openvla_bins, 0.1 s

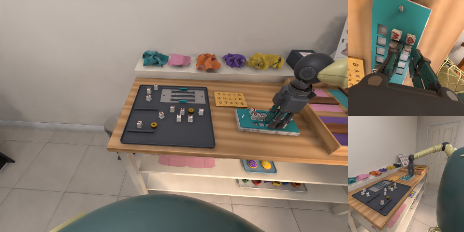R 402 21 611, 0 68 73, -12 73 -68, 28. Camera 1354, 0 -68 -73

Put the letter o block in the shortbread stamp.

128 128 128 128 128 128 69
